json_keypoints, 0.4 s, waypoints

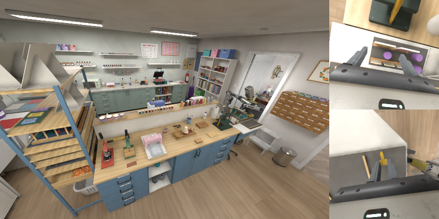R 349 -171 48, 7 -16 -98, -91 -41 0, 19. L 569 451 181, 40 15 -91, 35 -94 0, 90. Base. Camera 2055 2062 1199, -8 -87 -49, -100 6 5
{"right": {"points": [341.2, -151.5, 166.2, 367.0, -162.9, 48.0, 331.6, -178.8, 48.2]}, "left": {"points": [521.3, 434.0, 289.3, 588.6, 399.9, 180.9, 550.0, 503.0, 180.4]}, "base": [0.0, 0.0, 0.000]}

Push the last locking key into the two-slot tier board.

{"right": {"points": [354.5, -122.6, 185.0, 364.2, -143.5, 66.9, 344.0, -143.6, 66.9]}}
